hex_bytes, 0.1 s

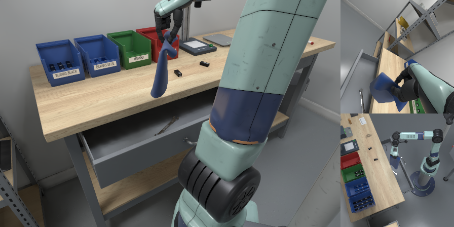R -12 198 684, -8 99 14, -99 -6 -15, 0, tips 19 37 124, 17 57 125, 7 45 63, -10 43 56, -22 42 51. Camera 596, 0 58 82, 100 0 0

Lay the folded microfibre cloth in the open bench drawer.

8197D284E8037FA6F4FFF800800800800800800800800800800800800800800800
